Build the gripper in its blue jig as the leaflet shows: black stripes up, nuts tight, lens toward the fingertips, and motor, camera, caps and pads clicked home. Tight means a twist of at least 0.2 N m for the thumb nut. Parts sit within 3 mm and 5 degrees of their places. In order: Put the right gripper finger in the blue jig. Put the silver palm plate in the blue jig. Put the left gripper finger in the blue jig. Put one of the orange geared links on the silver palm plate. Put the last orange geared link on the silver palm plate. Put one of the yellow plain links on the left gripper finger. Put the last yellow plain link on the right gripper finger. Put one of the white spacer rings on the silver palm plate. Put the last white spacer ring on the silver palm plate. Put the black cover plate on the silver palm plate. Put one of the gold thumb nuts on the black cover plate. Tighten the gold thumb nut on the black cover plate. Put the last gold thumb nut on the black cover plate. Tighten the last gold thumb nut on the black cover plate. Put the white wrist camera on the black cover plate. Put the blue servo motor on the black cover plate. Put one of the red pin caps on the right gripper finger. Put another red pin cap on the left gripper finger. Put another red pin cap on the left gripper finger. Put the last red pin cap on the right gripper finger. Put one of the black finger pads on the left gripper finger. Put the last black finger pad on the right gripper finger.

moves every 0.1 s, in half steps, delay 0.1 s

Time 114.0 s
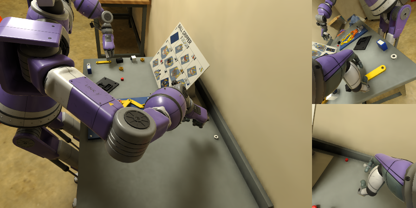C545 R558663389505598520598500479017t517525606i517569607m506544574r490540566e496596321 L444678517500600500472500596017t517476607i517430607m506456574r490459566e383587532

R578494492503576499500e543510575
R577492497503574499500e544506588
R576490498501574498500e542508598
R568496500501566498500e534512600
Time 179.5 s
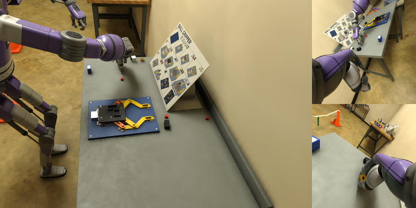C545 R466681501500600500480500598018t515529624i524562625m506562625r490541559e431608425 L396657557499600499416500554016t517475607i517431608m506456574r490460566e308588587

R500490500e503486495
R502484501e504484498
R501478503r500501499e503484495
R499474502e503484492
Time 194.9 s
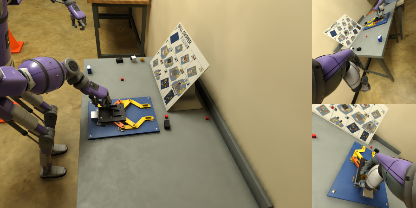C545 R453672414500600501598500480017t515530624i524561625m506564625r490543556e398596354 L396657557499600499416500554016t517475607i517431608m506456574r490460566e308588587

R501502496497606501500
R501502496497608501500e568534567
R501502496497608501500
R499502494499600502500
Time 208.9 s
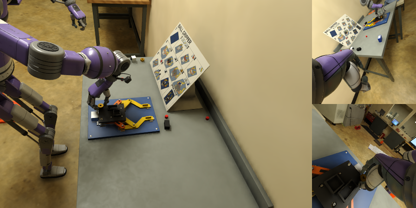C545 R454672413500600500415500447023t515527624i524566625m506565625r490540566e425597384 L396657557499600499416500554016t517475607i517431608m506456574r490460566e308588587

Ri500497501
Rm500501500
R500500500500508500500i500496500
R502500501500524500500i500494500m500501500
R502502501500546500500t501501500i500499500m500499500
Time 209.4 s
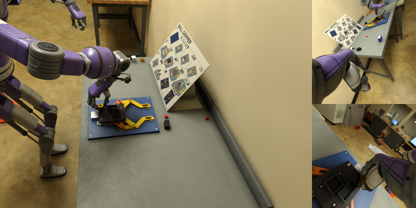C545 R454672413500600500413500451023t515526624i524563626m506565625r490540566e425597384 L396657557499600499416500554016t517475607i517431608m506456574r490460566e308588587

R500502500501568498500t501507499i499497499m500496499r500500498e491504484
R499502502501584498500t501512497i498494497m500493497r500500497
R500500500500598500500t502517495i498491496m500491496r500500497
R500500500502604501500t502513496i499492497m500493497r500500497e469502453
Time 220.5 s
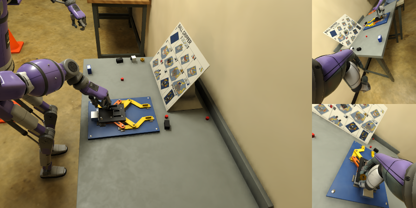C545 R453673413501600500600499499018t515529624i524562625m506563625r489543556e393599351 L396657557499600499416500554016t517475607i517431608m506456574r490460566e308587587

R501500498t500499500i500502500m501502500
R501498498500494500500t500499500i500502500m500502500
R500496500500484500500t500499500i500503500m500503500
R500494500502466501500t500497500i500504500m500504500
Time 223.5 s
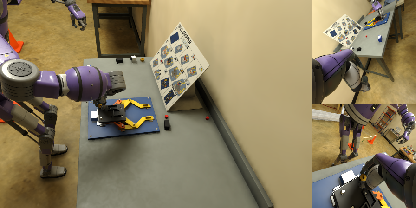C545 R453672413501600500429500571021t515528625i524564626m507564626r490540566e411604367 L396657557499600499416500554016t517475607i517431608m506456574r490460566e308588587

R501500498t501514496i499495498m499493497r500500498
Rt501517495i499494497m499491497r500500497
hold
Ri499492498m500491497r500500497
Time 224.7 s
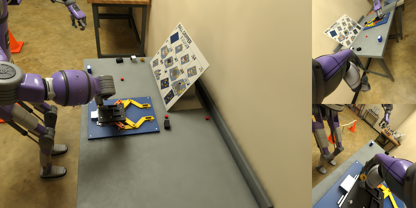C545 R453673413500600499484501599018t515530624i524563626m506563625r490541558e399600355 L396657557499600499416500554016t517475607i517431608m506456574r490460566e308588587

R501500498501588498500t502521493i498489496r500501499
R501500498501574498500
R501500498501562498500r500501499
R501500498500556500500
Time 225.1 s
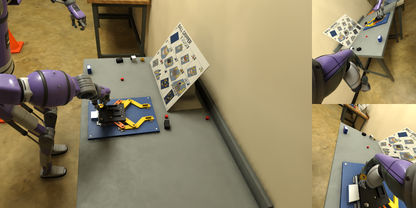C545 R453673413500600500545501589017t515531624i524563625m506563625r490542556e390595349 L396657557499600499416500554016t517475607i517431608m506456574r490460566e308588587

R502500501500556500500
R502500501500556500500
R500500500500554500500
R500500500500554500500
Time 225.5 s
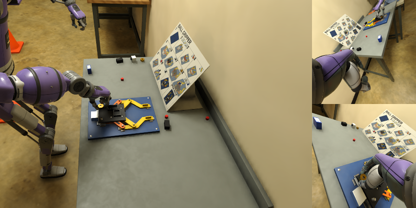C545 R453672413499600500574501567017t515530624i524562625m506563625r490543556e388595348 L396657557499600499416500554016t517475607i517431608m506456574r490460566e308588587

R501500498500556500500t503517495i498491497m500490496r500501500
R501500498500558500500t503514496i498493498m500492497e513506506
R503498499499556497500
R503498499499554497500
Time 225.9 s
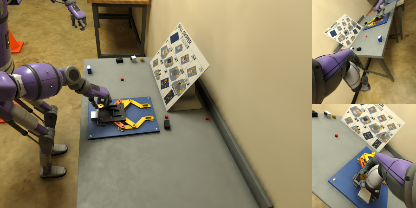C545 R453672413499600500595501531017t514530624i524562625m506563626r490543556e389596349 L396657557499600499416500554016t517475607i517431608m506456574r490460566e308588587

R503498499500554500500
R503498499500556500500
R501498498500554500500t503516495i499492497
R501498498500556500500t504519494i499491497m500491496
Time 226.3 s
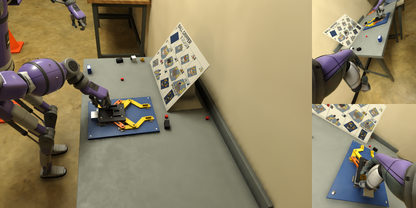C545 R453672414500600500599500485018t513529624i523562625m506563626r490544556e395602354 L396657557499600499416500554016t517475607i517431608m506456574r490460566e308588587

R501500498500556500500t505521493i498490497m500490495
R501500498499556502500t506522493m500489495
R500500500499556502500
R500500500497540501500t508522493
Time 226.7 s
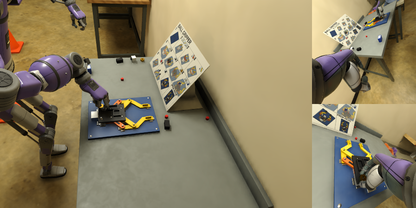C545 R454672414500600501584500446017t511529624i524561625m506563625r490544556e402609361 L396657557499600499416500554016t517475607i517431608m506456574r490460566e308588587

R498500499497518501500
hold
Rt511522493
R498500499500500500500
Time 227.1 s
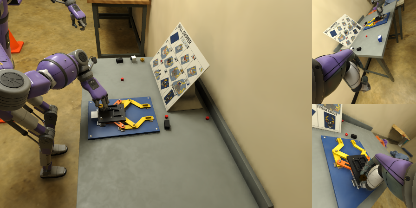C545 R454672414500600500576500435017t510530624i524561625m507563625r490544556e404610362 L396657557499600499416500554016t517475607i517431608m506456574r490460566e308588587

hold
Rt511521493
Rt505510498i499496499m500495498
R499502497t499500500i500500499m500500501
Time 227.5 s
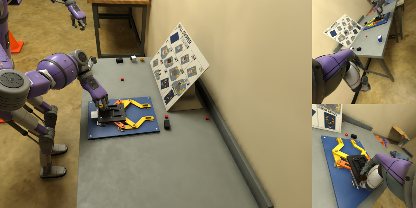C545 R454672414500600500577499436018t511530624i524561625m507563625r490544556e404610362 L396657557499600499416500554016t517475607i517431608m506456574r490460566e308588587

Rt500499500i500501500m500501500
Rt500499500i500502500m500502500
R498498499502498501500t501498499i500502500m500502499
R500496500500496500500t500497500i500503500m500504500
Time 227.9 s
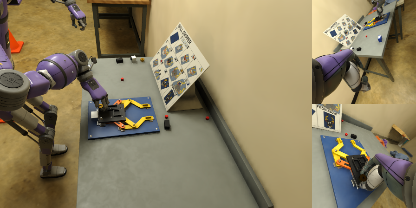C545 R453673413500600500577500436022t510527624i524563625m507565626r490544556e403610362 L396657557499600499416500554016t517475607i517431608m506456574r490460566e308588587

R500496500500490500500t502496500i500506500m500504500r500498504
R500500500500484500500t503498500i500504500r500499505
R500502500500486500500t503500500r500499505
Rt502501500r500499505
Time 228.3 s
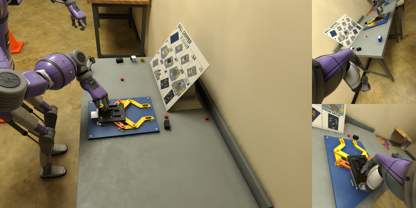C545 R453672413500600500582500442030t513524624i524568625m507569626r490542560e402608360 L396657557499600499416500554016t517475607i517431608m506456574r490460566e308588587

Rt502501500i500501500r500499504
Rr500498504
hold
hold
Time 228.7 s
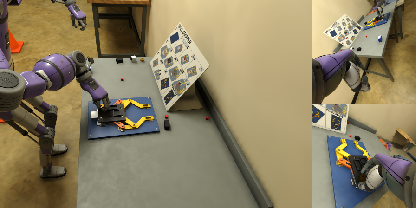C545 R453672413500600500583500444029t515525624i524568625m507569626r490541564e402608360 L396657557499600499416500554016t517475607i517431608m506456574r490460566e308588587

R502502501t500503500i500498500m499496499e503494502
R501504503t500504500i500496500m499494499
R501502503t500504500m500495500
Rt500499500i500496500m500496500
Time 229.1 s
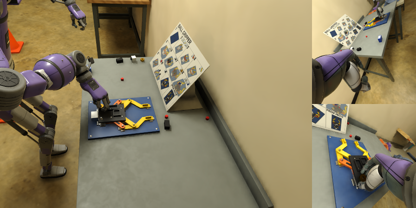C545 R454672414500600500583500444025t515527624i524566625m506566625r490540566e402608360 L396657557499600499416500554016t517475607i517431608m506456574r490460566e308587587

Ri500496500m500501500
Ri500496500
Rt501505499i500499499m500497499
Rt501513497i499496498m500493498r500501498
Rt501512498r500500497
Rt501512497i499495499m500494498
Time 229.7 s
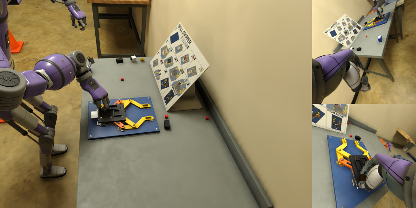C545 R454673414500600500583500444019t515528624i524562625m506563625r490540565e402608361 L396657557499600499416500554016t517475607i517431608m506456574r490460566e308587587

Rt501515496i499493498m500492497r500500497
R500500500500512500500r500500497
R500500500500526500500t501516496i499493498m499491497
R500500500500536500500r500500497
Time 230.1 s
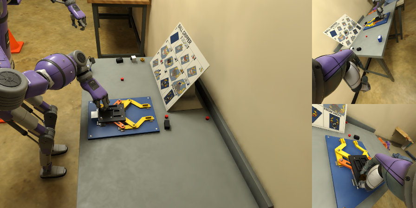C545 R454673414500600500577500436018t515529624i524561625m506564625r490540560e404609362 L396657557499600499416500554016t517475607i517431608m506456574r490460566e308587587

R500500500500540500500
R498500499500540500500t504518494i498493498m500488495r500501497
R497500498500542500500t505520493i498492497m500487494
R498500499500542500500t506522492i498491497m500486494e521512526
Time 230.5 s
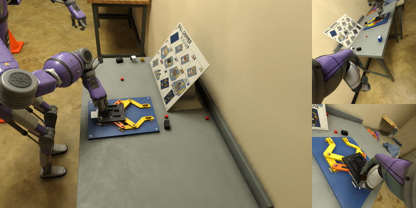C545 R453673414500600500554500416015t513531624i524560625m506562625r490541557e408614368 L396657557499600499416500554016t517475607i517431608m506456574r490460566e308587587

R500500500499540502500t505518494m499489495r500501499
R500500500499538502500t507521493m499488495
R500500500500536500500m499487494r500501499e517504521
R498500499500522500500t510522492r500502499
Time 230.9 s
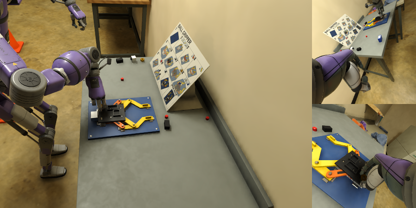C545 R454673414500600500530500405016t510531623i524560624m506564625r490542556e411616372 L396657557499600499416500554016t517475607i517431608m506456574r490460566e308588587

Rm499486494
Rt512522492
hold
hold
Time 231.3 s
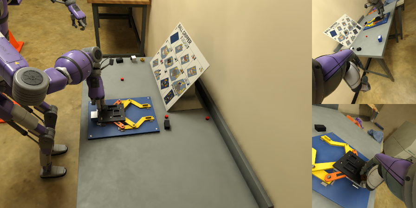C545 R454673414500600500524500403017t510530623i524560624m507564625r490544555e412615374 L396657557499600499416500554016t517475607i517431608m506456574r490460566e308588587

Rt507511497i499496498m499492497
R500498500t499500500i500499500m500499500
Rt500499500i500501500m500501500
Rt500499500i500502500m500502500
R499498502t501499500i500502500m500502500
Rt501498500i500503500m500503500
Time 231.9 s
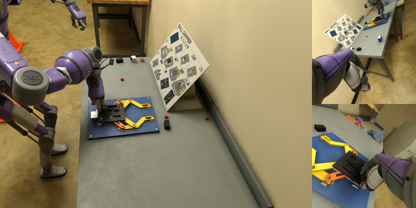C545 R454672414500600500524500403022t509528624i525563625m506566626r490544555e412615374 L396657557499600499416500554016t517475607i517431608m506456574r490460566e308588587

Rt501497500i500503500m500503500
Rt500497500i499503500
R500496500t501498500r500499502
R502484508500494500500t503499500i499502500r500498505e512478501
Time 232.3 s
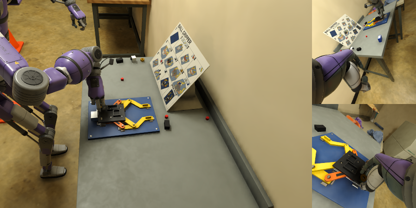C545 R454672414500600500524500403028t510525624i524566625m506569626r490543556e412615374 L396657557499600499416500554016t517475607i517431608m506456574r490460566e308588587

R504468522500486500500t504500501r500497506e520466506
R510462550500472500500t504500501i500502501r500498507e528470519
R512464576500458500500r500499505e538466533
R516468591500448500500r500500504e544456542
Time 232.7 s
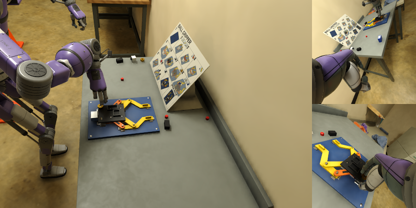C545 R455665424500600500544500410029t514525624i524569626m506569626r490540564e419608378 L396657557499600499416500554016t517475607i517431608m506456574r490460566e308588587

R520472596500442500500r500500502e537464545
R519476600500438500500e532478546
R518478599500438500500e526486544
R517480600502438501500e523486542
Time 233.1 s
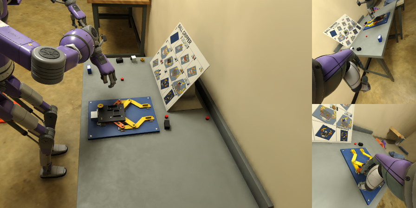C545 R459660443500600499576500435030t514525625i524569626m506569626r490540566e425603386 L396657557499600499416500554016t517475607i517431608m506456574r490460566e308587587

R516480598503440499500e521484541
R514484587501448498500e517486536
R513488577501454498500
R511500556502468501500
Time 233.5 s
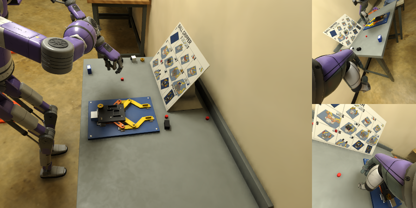C545 R462656464500600499596499472030t514525625i524569626m506569626r490540566e429600395 L396657557499600499416500554016t517475607i517431608m506456574r490460566e308588587

R506512533502482501500
R503512514
R501504503501498498500
hold
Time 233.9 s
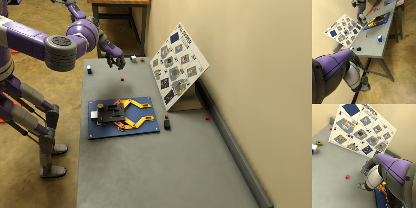C545 R463657470500600500599500484030t514525625i524569626m506569626r490540566e430600399 L396657557499600499416500554016t517475607i517431608m506456574r490460566e308588587

hold
B501500500
B510499499
B525499497
B538499496
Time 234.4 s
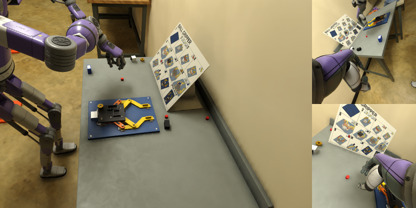C545 R465657470501600500599499484030t514525625i524569626m506569626r490540566e435600399 L398656557500600499416500554016t517475607i517431608m506456574r490460566e313588588

R511506502501500503500 B545499495
B541500495
B528500497
B511500499
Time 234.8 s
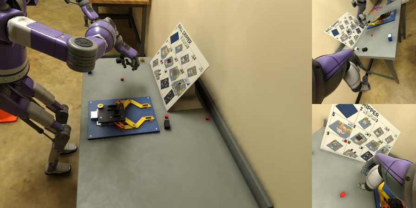C545 R484658472499600500598501483030t514525625i524569626m506569626r490540566e450600402 L419657560499600499417499556016t517475607i517431608m506456574r490460566e332588592

hold
hold
hold
hold
